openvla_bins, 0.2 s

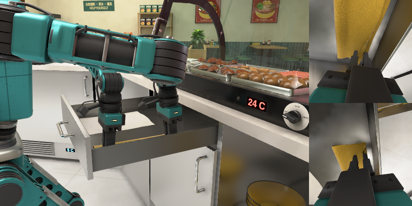R 56 122 891, 8 95 30, 41 24 -88, 18. L -146 143 808, -8 97 23, 42 24 -87, 18. Camera 1053, 0 -96 -27

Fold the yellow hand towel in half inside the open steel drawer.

128 118 126 128 128 128 49 128 118 126 128 128 128 50
